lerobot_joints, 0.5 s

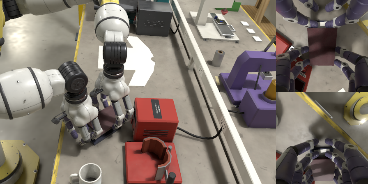R joints 95 6 -90 72 -84 85 78, 762 88 915, 3 12 -99, -98 21 0, 23, tips 30 -24 235, 29 24 235, -29 25 235, -29 -24 235. L joints 112 28 -114 83 -69 80 -143, 790 239 938, 0 0 -100, -98 20 0, 103, tips 30 65 235, 29 -64 234, -29 -64 235, -29 65 235. Torso joints 564. Camera 1296 -502 1842, -35 68 -64, 83 54 12
{"right_j1.pos": 95.0, "right_j2.pos": 5.7, "right_j3.pos": -89.6, "right_j4.pos": 71.7, "right_j5.pos": -84.1, "right_j6.pos": 85.2, "right_j7.pos": 78.2, "right_grip.pos": 11, "right_thumb_x.pos": 29.5, "right_thumb_y.pos": -24.4, "right_thumb_z.pos": 234.8, "right_index_x.pos": 29.5, "right_index_y.pos": 24.1, "right_index_z.pos": 234.8, "right_middle_x.pos": -29.5, "right_middle_y.pos": 24.9, "right_middle_z.pos": 234.6, "right_ring_x.pos": -29.5, "right_ring_y.pos": -24.3, "right_ring_z.pos": 234.7, "left_j1.pos": 112.0, "left_j2.pos": 28.2, "left_j3.pos": -113.7, "left_j4.pos": 82.9, "left_j5.pos": -69.2, "left_j6.pos": 80.4, "left_j7.pos": -142.8, "left_grip.pos": 51, "left_thumb_x.pos": 29.6, "left_thumb_y.pos": 64.7, "left_thumb_z.pos": 234.5, "left_index_x.pos": 29.5, "left_index_y.pos": -64.3, "left_index_z.pos": 234.5, "left_middle_x.pos": -29.5, "left_middle_y.pos": -64.0, "left_middle_z.pos": 234.5, "left_ring_x.pos": -29.5, "left_ring_y.pos": 65.1, "left_ring_z.pos": 234.5, "t1.pos": 564.2}

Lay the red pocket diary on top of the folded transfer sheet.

{"right_j1.pos": 94.9, "right_j2.pos": 5.4, "right_j3.pos": -89.9, "right_j4.pos": 71.4, "right_j5.pos": -84.2, "right_j6.pos": 85.4, "right_j7.pos": 78.1, "right_grip.pos": 11, "right_thumb_x.pos": 29.5, "right_thumb_y.pos": -24.2, "right_thumb_z.pos": 234.9, "right_index_x.pos": 29.5, "right_index_y.pos": 24.2, "right_index_z.pos": 235.0, "right_middle_x.pos": -29.5, "right_middle_y.pos": 25.9, "right_middle_z.pos": 235.6, "right_ring_x.pos": -29.5, "right_ring_y.pos": -26.2, "right_ring_z.pos": 235.6, "left_j1.pos": 110.9, "left_j2.pos": 28.1, "left_j3.pos": -113.8, "left_j4.pos": 82.7, "left_j5.pos": -69.9, "left_j6.pos": 79.4, "left_j7.pos": -142.7, "left_grip.pos": 44, "left_thumb_x.pos": 29.6, "left_thumb_y.pos": 46.1, "left_thumb_z.pos": 232.0, "left_index_x.pos": 29.5, "left_index_y.pos": -35.9, "left_index_z.pos": 229.8, "left_middle_x.pos": -29.5, "left_middle_y.pos": -35.7, "left_middle_z.pos": 229.8, "left_ring_x.pos": -29.5, "left_ring_y.pos": 37.5, "left_ring_z.pos": 230.7, "t1.pos": 564.0}
